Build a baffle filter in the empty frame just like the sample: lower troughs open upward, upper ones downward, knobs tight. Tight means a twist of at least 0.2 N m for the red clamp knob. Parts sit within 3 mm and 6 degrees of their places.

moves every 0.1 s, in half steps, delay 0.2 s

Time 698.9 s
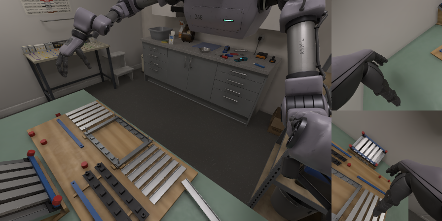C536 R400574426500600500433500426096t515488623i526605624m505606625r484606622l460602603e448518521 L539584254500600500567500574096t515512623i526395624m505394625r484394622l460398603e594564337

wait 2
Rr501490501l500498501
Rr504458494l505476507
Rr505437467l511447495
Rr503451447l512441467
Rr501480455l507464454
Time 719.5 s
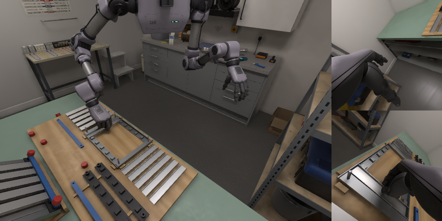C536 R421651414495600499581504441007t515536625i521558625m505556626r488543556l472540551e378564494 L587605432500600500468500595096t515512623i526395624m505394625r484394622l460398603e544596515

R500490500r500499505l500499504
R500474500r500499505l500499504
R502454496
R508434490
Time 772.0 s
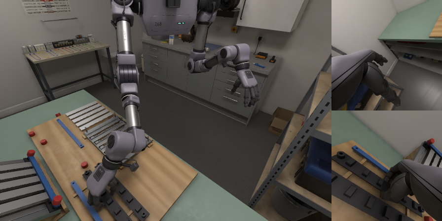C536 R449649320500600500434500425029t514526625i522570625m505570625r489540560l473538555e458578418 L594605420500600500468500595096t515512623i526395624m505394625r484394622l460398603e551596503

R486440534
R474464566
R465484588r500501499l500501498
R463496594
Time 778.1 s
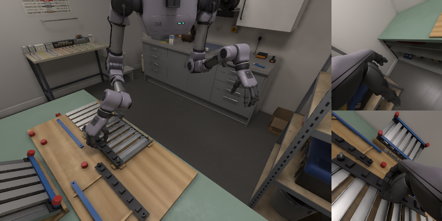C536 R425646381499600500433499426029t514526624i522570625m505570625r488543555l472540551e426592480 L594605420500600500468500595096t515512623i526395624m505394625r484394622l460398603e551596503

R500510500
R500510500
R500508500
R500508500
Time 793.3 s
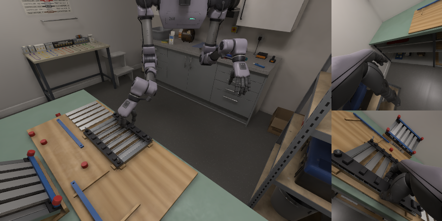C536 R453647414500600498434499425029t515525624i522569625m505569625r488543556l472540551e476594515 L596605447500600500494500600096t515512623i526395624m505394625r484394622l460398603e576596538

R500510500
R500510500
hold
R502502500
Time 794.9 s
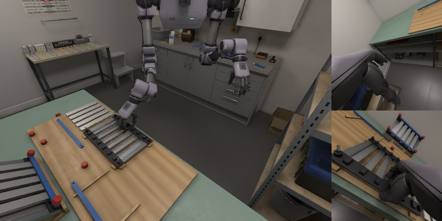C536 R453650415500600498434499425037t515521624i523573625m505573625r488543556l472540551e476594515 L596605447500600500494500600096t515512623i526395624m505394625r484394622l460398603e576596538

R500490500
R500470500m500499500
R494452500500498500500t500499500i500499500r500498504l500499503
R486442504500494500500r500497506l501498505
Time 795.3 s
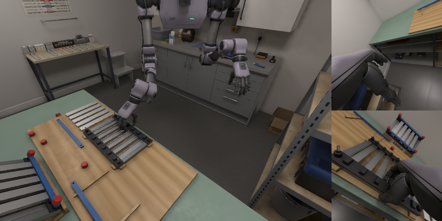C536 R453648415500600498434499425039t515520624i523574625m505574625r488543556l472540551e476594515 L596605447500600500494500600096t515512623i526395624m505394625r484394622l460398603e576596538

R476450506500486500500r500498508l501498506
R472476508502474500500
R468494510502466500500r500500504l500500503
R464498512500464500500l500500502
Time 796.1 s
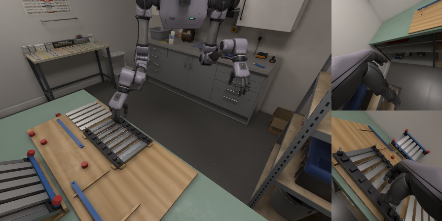C536 R443637418500600498461499408039t515519624i523573625m505573625r489540566l473538559e460595522 L596605447500600500494500600096t515512623i526395624m505394625r484394622l460398603e576596538

R458500512500464498500
R458500512500464498500
R456500514500462500500
R456500514500462500500
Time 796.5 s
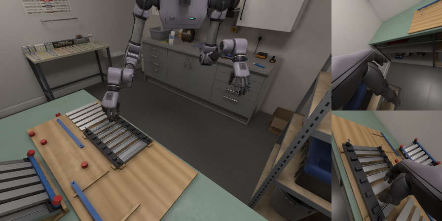C536 R434637421501600499489499401039t515519624i523573625m505573625r489540566l473538559e443591526 L596605447500600500494500600096t515512623i526395624m505394625r484394622l460398603e576596538

R458500512502464500500
R456498512502462500500
R458498512500462498500
R458500514500464498500
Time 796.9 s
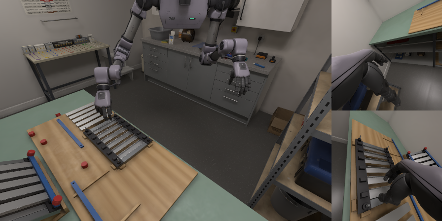C536 R424637424500600500518500402039t515519624i523573625m505573625r489540566l473538559e426584528 L596605447500600500494500600096t515512623i526395624m505394625r484394622l460398603e576596538

R458500514500464500500
R458500512500462500500
R458500512502462500500
R458500512502462500500
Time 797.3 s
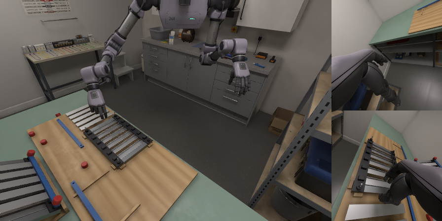C536 R414637427500600500548499412039t515519624i523573625m505573625r489540566l473538559e412573525 L596605447500600500494500600096t515512623i526395624m505394625r484394622l460398603e576596538

R462504510500466500500
R470512510500470500500
R478524508502478500500
R488536504m500501500
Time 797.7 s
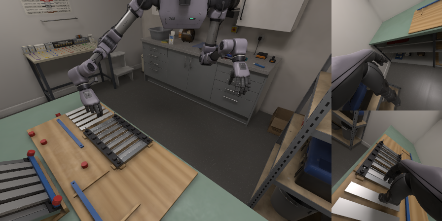C536 R406638429500600500567500426039t515519624i523573625m505573625r489540566l473538559e409569521 L596605447500600500494500600096t515512623i526395624m505394625r484394622l460398603e576596538

R496534502500498500500
R500520500
hold
hold
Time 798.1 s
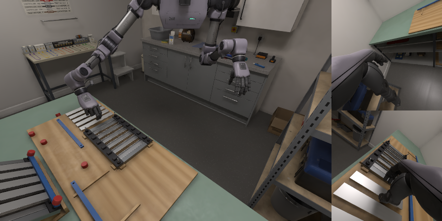C536 R403644430501600500574500433039t515519624i523573625m505574625r489540566l473538559e412570515 L596605447500600500494500600096t515512623i526395624m505394625r484394622l460398603e576596538

hold
hold
R500512500t500503500i500498500m500497500
R500524498t500505500m500498500
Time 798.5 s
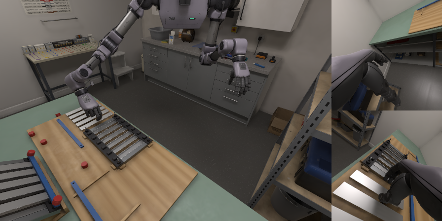C536 R403645430500600500574500433039t515519624i523573625m505574625r489540566l473538559e412571515 L596605447500600500494500600096t515512623i526395624m505394625r484394622l460398603e576596538

R500528498t500501500m500499500
R500524500t500501500i500499500m500499500
R500520500
R500516500500498502500
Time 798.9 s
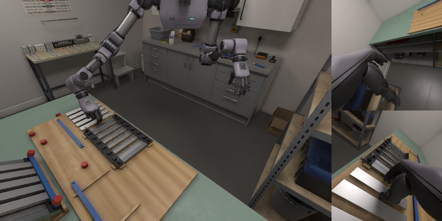C536 R403649430501600500574500433035t515522624i523572625m505572625r489540566l473538559e414572512 L596605447500600500494500600096t515512623i526395624m505394625r484394622l460398603e576596538

R500508500
R500502500500500500500
hold
hold
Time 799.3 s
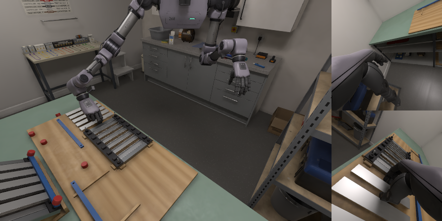C536 R403652430500600500575500434033t516523624i523571625m505570625r489540566l473538559e416573510 L596605447500600500494500600096t515512623i526395624m505394625r484394622l460398603e576596538

Rt499503500i500497500m500498501
Rt499505500i500495500m500496501
Rt500505500i500495500m500495500
Rt501500500m500494500
Rt501504499i500498499m500498499
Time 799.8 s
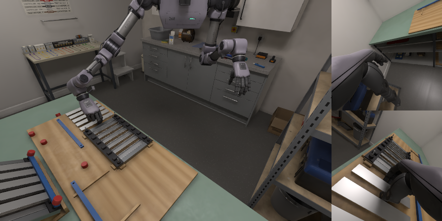C536 R403652430500600500575500434027t515525625i522568626m505568626r489540566l473538559e416573510 L596605447500600500494500600096t515512623i526395624m505394625r484394622l460398603e576596538

Rt501509498i500497499m500497498r500500497l500500498
R500494500i500498499m500498498
R500478500t500509498i500497499m500497499r500500497l500500497
R498458500i500496499m500496499r500500497
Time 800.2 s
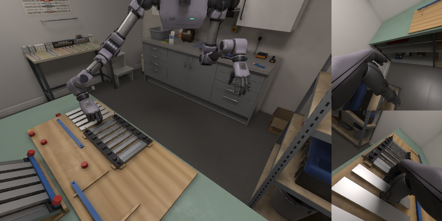C536 R403651430500600500575500434026t515526624i522567625m505567625r489540563l473538558e416573511 L596605447500600500494500600096t515512623i526395624m505394625r484394622l460398603e576596538

R498438500l500500498
R510432490r500500497l500500498
R532442472
R554462454r500501498l500501498
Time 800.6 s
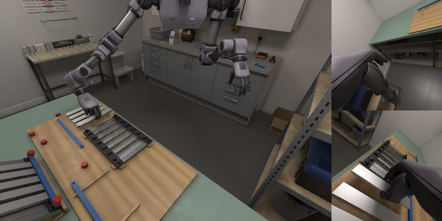C536 R403641430500600500575500434026t515526624i522567625m505567626r489540561l473538555e412570515 L596605447500600500494500600096t515512623i526395624m505394625r484394622l460398603e576596538

R568482441
R568498441
R562508448500502500500r500501499l500501499
R544516462
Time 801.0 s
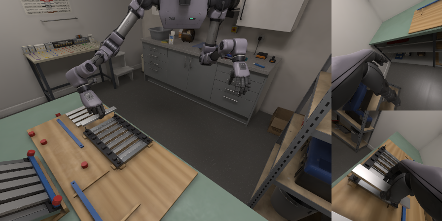C536 R415635419500600500575500434026t515526624i522567625m505567626r488541558l473539553e415572511 L596605447500600500494500600096t515512623i526395624m505394625r484394622l460398603e576596538

R522528482500500500500
R506528494
R500516500
R500506500
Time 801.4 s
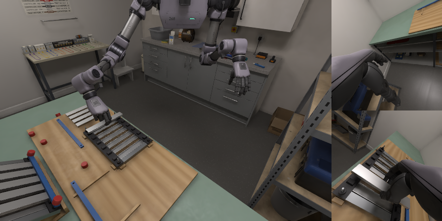C536 R423639413501600501574500433026t515526624i522567625m505567626r488542557l472540552e426577503 L596605447500600500494500600096t515512623i526395624m505394625r484394622l460398603e576596538

hold
hold
hold
R500512500
R500522500500498502500
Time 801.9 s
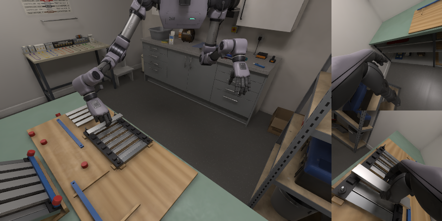C536 R423641413500600500574500433026t515526624i522567625m505567626r488542557l472540552e427577502 L596605447500600500494500600096t515512623i526395624m505394625r484394622l460398603e576596538

R500522500
R500516500
R500514500
R500512500
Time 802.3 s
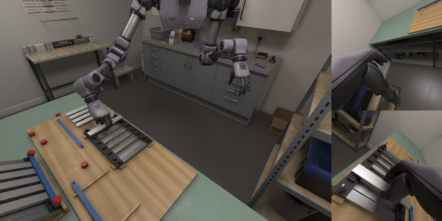C536 R423644413500600501575501434026t515526624i522567625m505567626r488542557l472540552e428578501 L596605447500600500494500600096t515512623i526395624m505394625r484394622l460398603e576596538

R500508500
hold
hold
hold
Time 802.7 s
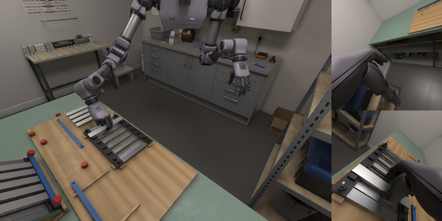C536 R423647413500600500575501434026t515526624i522567625m505567626r488542557l472540552e429578500 L596605447500600500494500600096t515512623i526395624m505394625r484394622l460398603e576596538

Rt500504499i500498500m500498499
Rt500499500i500499500m500499500
Ri500501500m500501500
hold
R500500500t500499500i500501500m500501500
Ri500502500m500502500
Rt500498500i500502500m500502500
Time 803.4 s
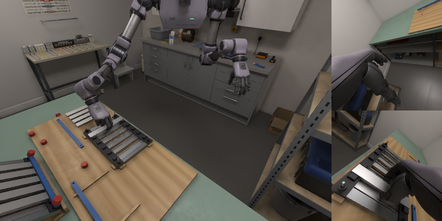C536 R423647413499600500575501434029t515525624i522569625m505569626r488542557l472540552e429578500 L596605447500600500494500600096t515512623i526395624m505394625r484394622l460398603e576596538

Rm500502500r500500501l500500501
Rr500499505l500499504
Rr500499505l500499504
Rr500499505l500499504
Rr500499504l500499503
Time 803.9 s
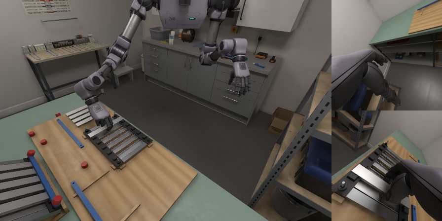C536 R423647413499600500575501434033t515523624i523571625m505571626r489541561l473539556e429578500 L596605447500600500494500600096t515512623i526395624m505394625r484394622l460398603e576596538

R502500498l500499503
Rr500500502
hold
R500500500
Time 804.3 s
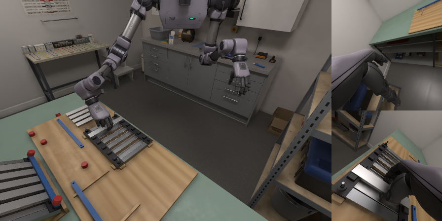C536 R423647412500600500575501434033t515523624i523571625m505571626r489540565l473538559e429578500 L596605447500600500494500600096t515512623i526395624m505394625r484394622l460398603e576596538

R500490500
R502472498
R490460508
R472456524
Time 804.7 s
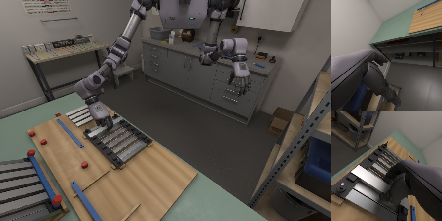C536 R423645412499600500575501434033t515522624i523571625m505571626r489540566l473538559e429578500 L596605447500600500494500600096t515512623i526395624m505394625r484394622l460398603e576596538

R450468546
R434486562500500498500
R425498571500502498500
R421500573
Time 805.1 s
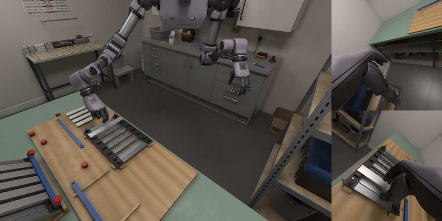C536 R414637421499600500575501434034t515522624i523571625m505571626r489540566l473538560e417574511 L596605447500600500494500600096t515512623i526395624m505394625r484394622l460398603e576596538

R427504567
R436512558
R454524542
R476536522
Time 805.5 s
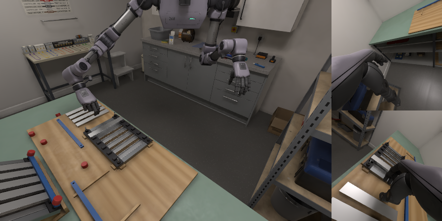C536 R398638436500600500574500433034t515522624i523571625m505571626r489540566l473538560e404564522 L596605447500600500494500600096t515512623i526395624m505394625r484394622l460398603e576596538

R494534506
R502520500
hold
hold
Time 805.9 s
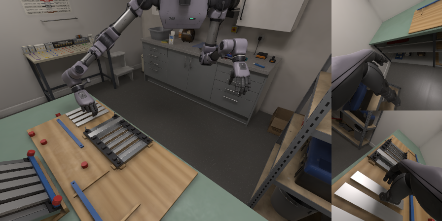C536 R395645439500600500574500433034t515522624i523571625m505571626r489540566l473538560e406566520 L596605447500600500494500600096t515512623i526395624m505394625r484394622l460398603e576596538

R500500500
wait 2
R498514498
R498526496500500498500
R500526496
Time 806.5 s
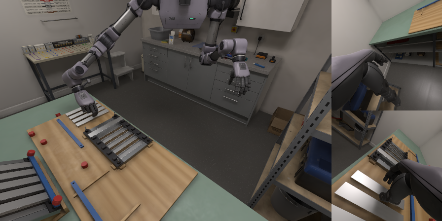C536 R395645439500600500574500433034t515522624i523571625m505571626r489540566l473538560e406566520 L596605447500600500494500600096t515512623i526395624m505394625r484394622l460398603e576596538

R498522498
R498518500
R500514500
hold
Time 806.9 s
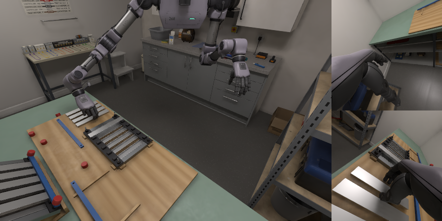C536 R395651438501600500574499433033t515522624i523571625m505571626r489540566l473538560e410569516 L596605447500600500494500600096t515512623i526395624m505394625r484394622l460398603e576596538

R502504500
hold
hold
Rt500502500i500498500m500497500
Rt500505500i500495500m500494500
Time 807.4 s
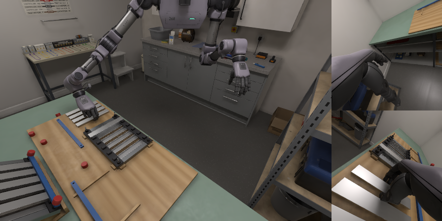C536 R395652438501600500574500433033t515522624i523571625m505571626r489540566l473538560e411570515 L596605447500600500494500600096t515512623i526395624m505394625r484394622l460398603e576596538

hold
Rt500502500i500495500
Rt501503499i500499500m500498499
Rt501508498i500497499m500496498r500500498l500500498
Rt501509498r500500497
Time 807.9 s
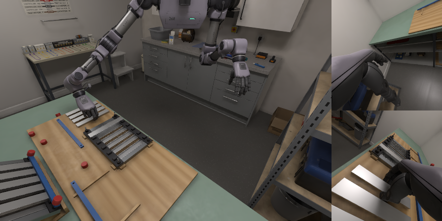C536 R395652438501600500574500433027t515524625i522567626m505567626r489540566l473538560e411570515 L596605447500600500494500600096t515512623i526395624m505394625r484394622l460398603e576596538

Rm500496499r500500497l500500497
R500496500i500496499r500500497
R500482498r500500497l500500498
R498464498r500500497l500500498
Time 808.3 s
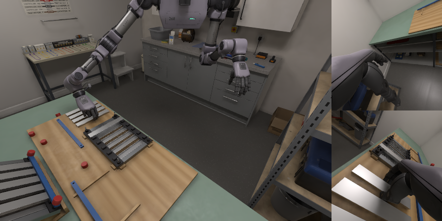C536 R395652438501600500574500433026t515525624i522567625m505567626r489540562l473538556e411569515 L596605447500600500494500600096t515512623i526395624m505394625r484394622l460398603e576596538

R498442500
R502430496r500501498l500501498
R524438478
R550456458
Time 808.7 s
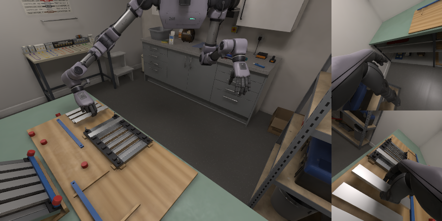C536 R395640438500600500574500433026t515525624i522567625m505567626r489541559l473538554e404564521 L596605447500600500494500600096t515512623i526395624m505394625r484394622l460398603e576596538

R570476441r500501499l500501499
R574492435
R574500435
R574500435
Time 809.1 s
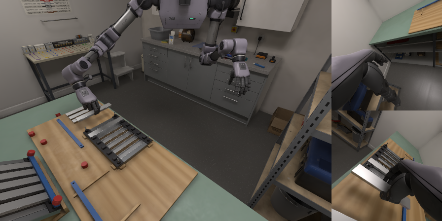C536 R406635428501600500574500433026t515525624i522567625m505567626r488542558l473539553e407566518 L596605447500600500494500600096t515512623i526395624m505394625r484394622l460398603e576596538

R574500435
R572500435
R566504442
R556512454
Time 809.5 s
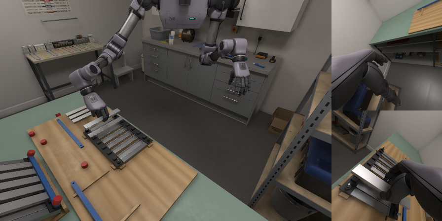C536 R423635412501600500574500433026t515525624i522567625m505567626r488542558l472539553e425577503 L596605447500600500494500600096t515512623i526395624m505394625r484394622l460398603e576596538

R534524472
R514532488
R500522498
R500508500
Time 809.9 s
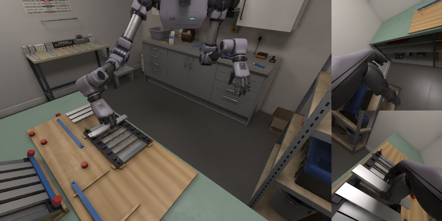C536 R432638405501600501574500433026t515525624i522567625m505567626r488542558l472539553e433578496 L596605447500600500494500600096t515512623i526395624m505394625r484394622l460398603e576596538

R500502500
hold
hold
hold
R500512500500500502500
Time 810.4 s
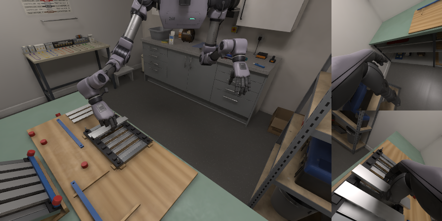C536 R432641405501600500574500433026t515525624i522567625m505567626r488542558l472539553e434579495 L596605447500600500494500600096t515512623i526395624m505394625r484394622l460398603e576596538

R500524500498498504500
R502522498
R500516498
R500514500
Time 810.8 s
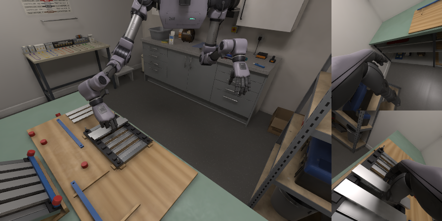C536 R432644405499600500575500434026t515525624i522567625m505567626r488542558l472539553e436579494 L596605447500600500494500600096t515512623i526395624m505394625r484394622l460398603e576596538

R500514500
R500508500t499508498
hold
hold
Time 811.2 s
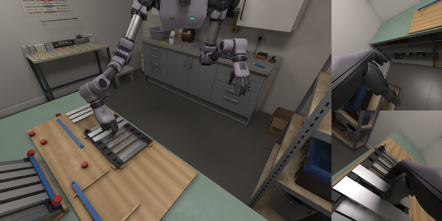C536 R432647405499600500575500434026t515525624i522567625m505567626r488542558l472539553e436579493 L596605447500600500494500600096t515512623i526395624m505394625r484394622l460398603e576596538

Rt500504499i500498499m500498499
R500500500t501500500i500499500m500499500
Rt500499500i500501500m500501500
Rt500499500
